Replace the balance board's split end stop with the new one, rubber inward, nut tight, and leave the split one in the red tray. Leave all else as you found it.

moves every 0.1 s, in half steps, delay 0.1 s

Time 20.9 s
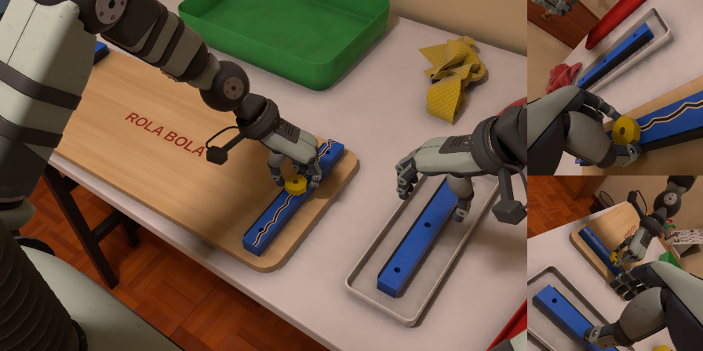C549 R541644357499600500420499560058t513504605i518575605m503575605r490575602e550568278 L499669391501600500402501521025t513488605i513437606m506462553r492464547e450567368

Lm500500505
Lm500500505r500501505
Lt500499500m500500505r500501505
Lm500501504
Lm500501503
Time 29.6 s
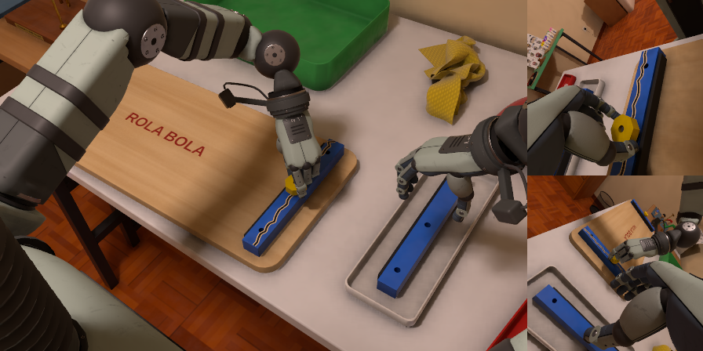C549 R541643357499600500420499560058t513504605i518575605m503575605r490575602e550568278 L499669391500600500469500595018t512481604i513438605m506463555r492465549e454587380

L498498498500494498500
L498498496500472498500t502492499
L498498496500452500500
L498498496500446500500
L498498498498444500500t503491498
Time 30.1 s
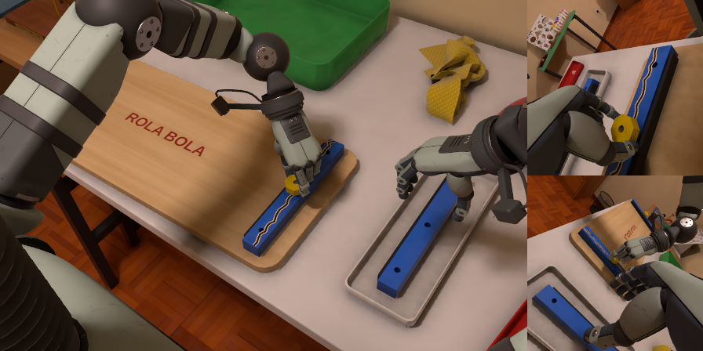C549 R541644358499600500420499560058t513504605i518575605m503575605r490575602e550568278 L499669391501600500451500587018t512482605i513438605m506463554r492464549e453582378

L498498498498440500500t503489498i500508499
L498498498500438500500t503488497i500509498m500500499r500500499
L498498496500440500500t503487497i501511498
L498498498500440500500t503485497i502512498
L498498498500440500500t503484496i502514497r500500499
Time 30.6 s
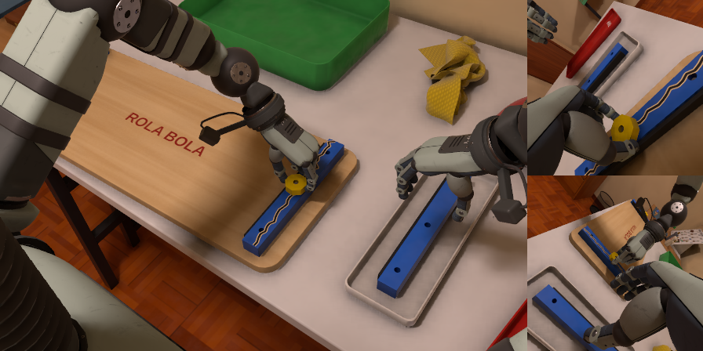C549 R541643357499600500420499560058t513504605i518575605m503575605r490575602e550568278 L499669391500600500412500547018t513481604i512439605m506463554r492464548e451572371

L498498498500440500500
L498498496500440500500t502485496
L498498498500444500500
L498498498500464500500
Lt502488497i502512497
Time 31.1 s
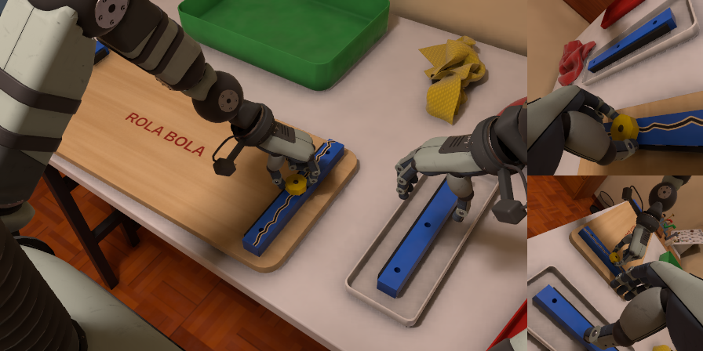C549 R541643357499600500420499560058t513504605i518575605m503575605r490575602e550568279 L499669391500600500400500492017t513480604i512438605m506463553r492464547e452564362

Lt502489498i502511498m500499499
Lt502491498i501509498
Lt501494499i500506499
Lm500501501r500500501
Li501507499m500501502
L498496500t501493499
hold
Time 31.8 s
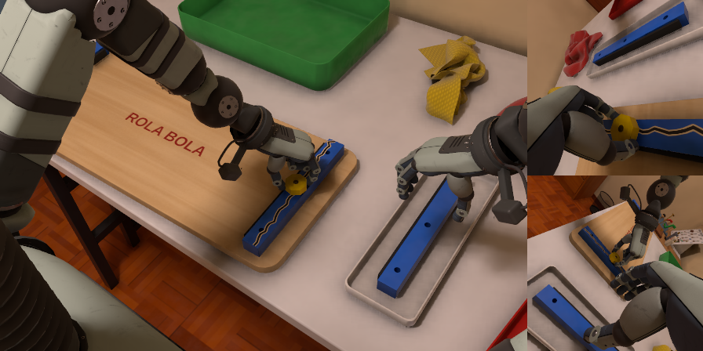C549 R541644357499600500420499560058t513504605i518575605m503575605r490575602e550568279 L499669391500600500401500487018t513481604i512438605m506463554r492464548e453564360

hold
L498496498t501491498i501508499
L498494498t501490498i501510498m500500499
L498498498t501488497i501512498r500500499
Lt501487497i501513497
hold
hold
L498498500
hold
Lt502490498i502510498m500499499
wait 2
Lt500492498i501509498
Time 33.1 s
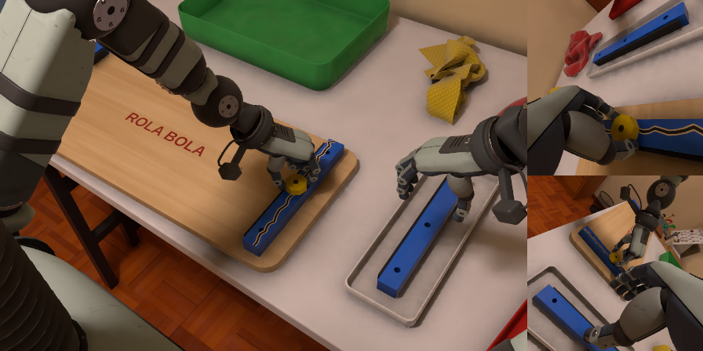C549 R541644357499600500420499560058t513504605i518575605m503575605r490575602e550568278 L499669391500600500401500487018t513481605i513438605m506463554r492464548e453564360

L498498498t500494499i501507499m500501501
Lr500500501
Lm500501502
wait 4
Lt500496499i500504499
Lt500499500i500501500
Lt500501500i500499500
hold
Lt500501500i500499500
Lt500501500i500499500
Lt500502500i500498500
hold
Lt500503500i500499500m500500503r500501502
Li500501500m500500505r500501504
Lm500500505r500502505
Lm500500505r500501505
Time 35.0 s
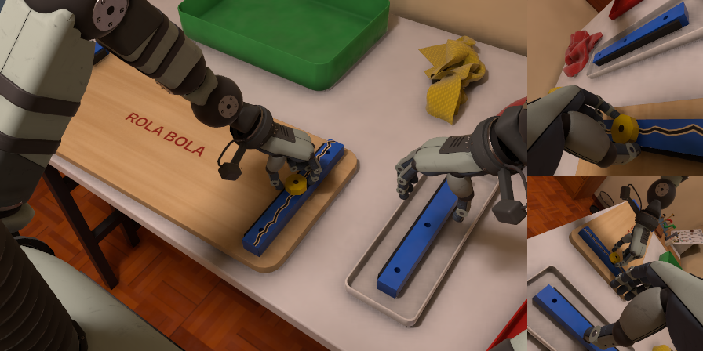C549 R541644357499600500420499560058t513504605i518575605m503575605r490575602e550568279 L498669391500600500401500487024t512485605i513435605m506463558r492465551e453564360

hold
Lr500500502
hold
Lr500500501
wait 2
L498500500500510500500
L500500498500534500500
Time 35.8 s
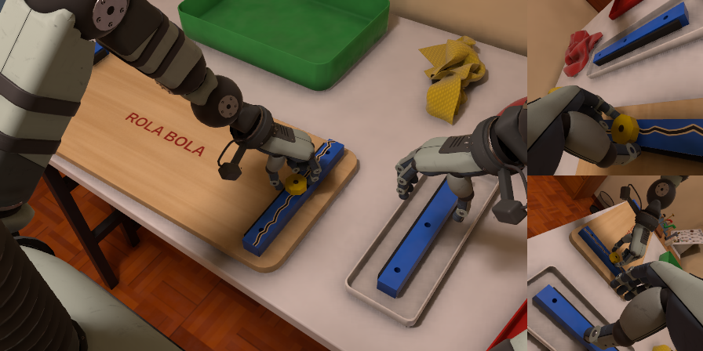C549 R541643357499600500420499560058t513504605i518575605m503575605r490575602e550568279 L499669391500600500401500488024t512485605i513435605m506463562r492466555e453564360

L500498498500552500500
L498500500500560500500
L498500500500560500500
L498498498500560500500
L498498498500560500500
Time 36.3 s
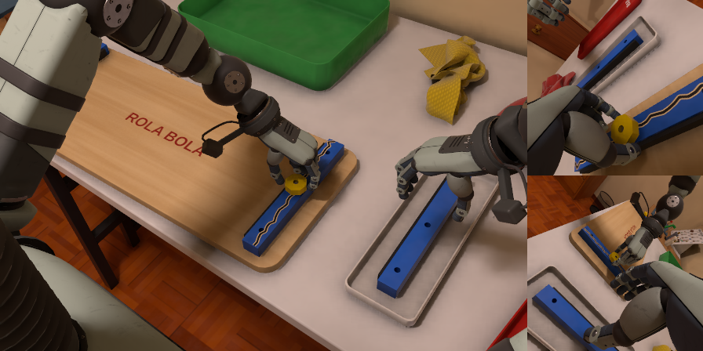C549 R541644358499600500420499560058t513504605i518575605m503575605r490575602e550568279 L499669391500600500407500538024t512485605i513435605m506463562r492466555e451569369

L498498498500560500500
L498500498500560500500
L498500498500550500500
L498498498500526498500
hold
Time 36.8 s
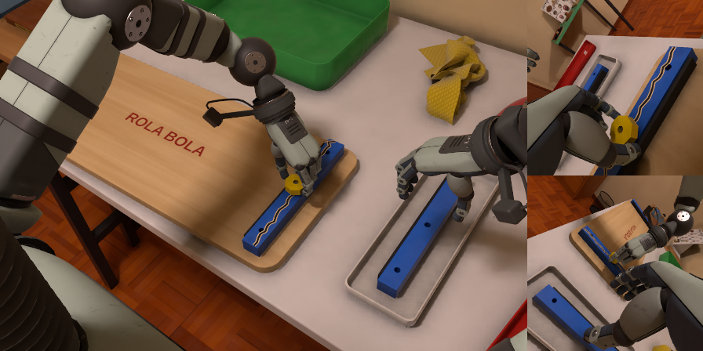C549 R541644358499600500420499561058t513504605i518575605m503575605r490575602e550568278 L499669391500600500438500579024t512485605i513435605m506463562r492466555e452578376

L500498496500500500500
hold
hold
hold
hold
Lt500497500i500503500
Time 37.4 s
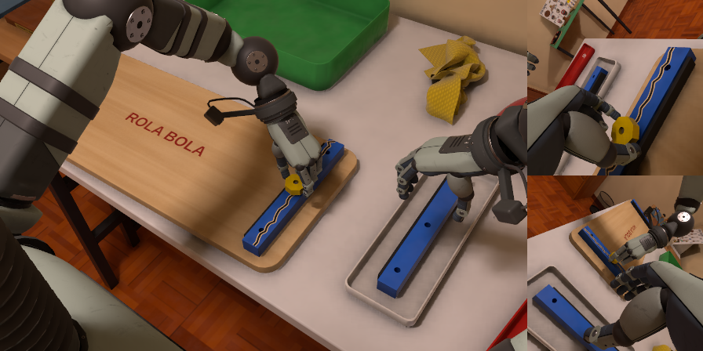C549 R541644357499600500420499560058t513504605i518575605m503575605r490575602e550568278 L499669391500600500439500579024t512485605i513435605m506463562r492466555e452579376

Lt500495500i500505500
Lt500495500i500505500
Lt500498500i500505500
Li500502500
Lt501493499i501507499r500500499
Lt501487497i501512497m500500497r500500497
Lt501484496i502514496
hold
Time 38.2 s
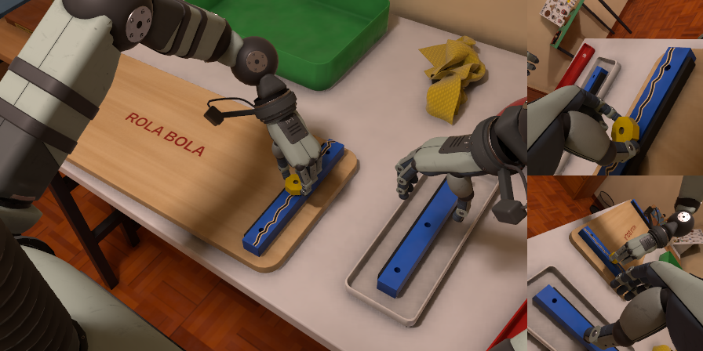C549 R541644357499600500420499560058t513504605i518575605m503575605r490575602e550568278 L499669391500600500439500579018t513482605i513441605m506463561r492466554e452578376

Lt501484496i502514496m500500497r500500498
Lr500500498
Lm500500497r500500498
hold
Lm500500498r500500498
hold
Lm500500498r500499498
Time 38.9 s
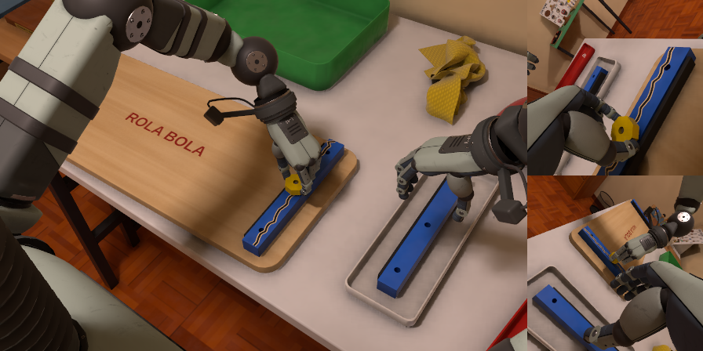C549 R541643357499600500420499560058t513504605i518575605m503575605r490575602e550568278 L499669391500600500439500579017t513481604i513441605m506463555r492466549e452579376

hold
hold
Lm500499499r500499499
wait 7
L498498498500490500500
L498498498500468500500
L498498498500450500500
